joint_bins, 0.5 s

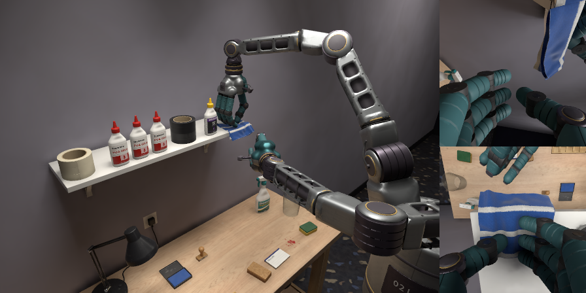R joints -50 -20 -108 72 -28 83 -63, 133 -910 1600, 0 1 -100, 100 0 0, 18, tips 0 -24 231, 37 23 234, 0 23 234, -37 22 234. L joints -27 98 64 84 -9 17 99, 99 -762 1486, -61 -77 -19, -11 -15 98, 8, tips 0 21 232, 37 -15 235, 0 -15 235, -37 -15 235. Torso joints 462. Camera 1111 103 2103, -60 -68 -42, -75 66 -1

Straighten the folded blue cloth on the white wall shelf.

127 128 128 127 128 129 128 26 128 128 128 128 128 128 128 128 128 128 128 128 105 64 95 183 177 30 157 9 128 128 128 128 128 128 128 128 128 128 128 128 127
